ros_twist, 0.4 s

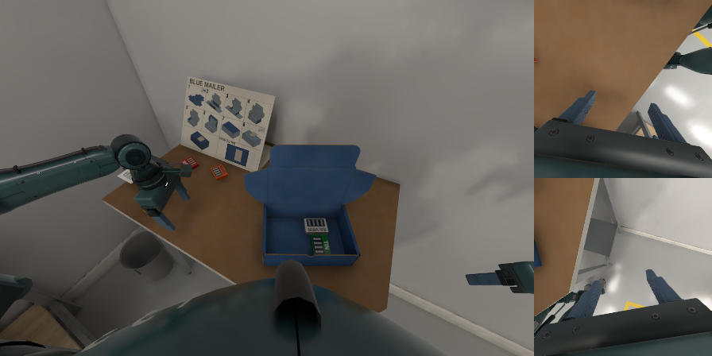R 301 -457 121, 27 3 -96, 10 -99 0, 78. L 409 291 108, 0 -16 -99, -100 1 0, 92. Base. Camera 110 8 574, 70 7 -71, 10 -99 0

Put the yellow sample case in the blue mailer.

right_twist: {linear: {x: 0.000, y: 0.000, z: 0.000}, angular: {x: 0.00, y: 0.00, z: 0.00}}
right_gripper: {position: 0.078}
left_twist: {linear: {x: 0.000, y: 0.000, z: 0.000}, angular: {x: 0.00, y: 0.00, z: 0.00}}
left_gripper: {position: 0.092}
cmd_vel: {linear: {x: 0.099, y: 0.161}, angular: {z: 0.003}}
